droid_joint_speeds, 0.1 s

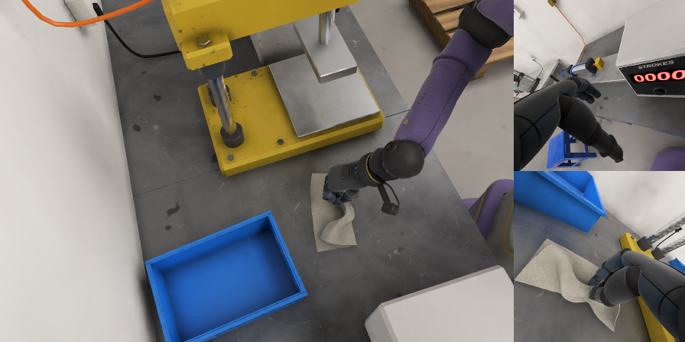R joints -22 24 10 100 -11 -69 79, 262 -516 25, -1 0 -100, 28 -96 0, 0, tips 17 30 106, 26 42 107, 7 42 107. L joints 32 1 -65 110 -1 -109 65, 353 -42 226, -8 0 -100, -100 0 8, 83, tips 17 11 104, 26 -92 107, 7 -92 107. Torso joints 498. Camera 618 -421 868, -35 -30 -89, -48 87 -11

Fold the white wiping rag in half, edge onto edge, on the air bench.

[-0.04, 0.02, 0.06, 0.07, 0.12, 0.02, -0.03, 1.00, 0.008, 0.046, -0.045, 0.000, -0.026, -0.025, 0.000, -0.016, -0.015, 0.00, 0.00, 0.00, 0.00, 0.00, 0.00, 0.00, 0.00, 0.000, 0.000, 0.000, 0.000, 0.000, 0.000, 0.000, 0.000, 0.000, 0.000]
